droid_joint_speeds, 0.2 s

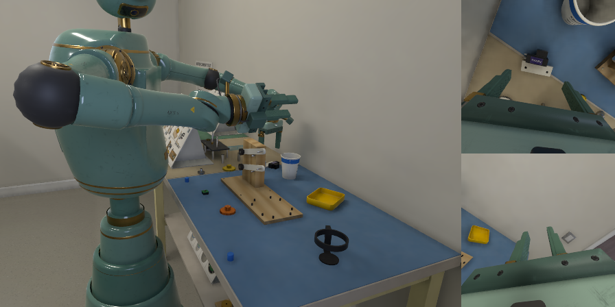R joints 5 90 -17 138 -21 -35 65, 476 -288 364, 94 35 0, 20 -54 82, 36. L joints 79 42 -91 69 110 -91 8, 547 320 83, 0 0 -100, -74 -67 0, 104. Torso joints 413. Base. Camera 304 -1035 486, 5 95 -30, 100 -5 2

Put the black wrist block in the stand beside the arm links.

[0.00, -0.01, 0.00, 0.00, 0.01, 0.01, -0.02, 0.68, -0.16, -0.12, -0.15, -0.29, -0.12, 0.37, -0.24, 0.06, 0.000, -0.001, 0.000, 0.00]
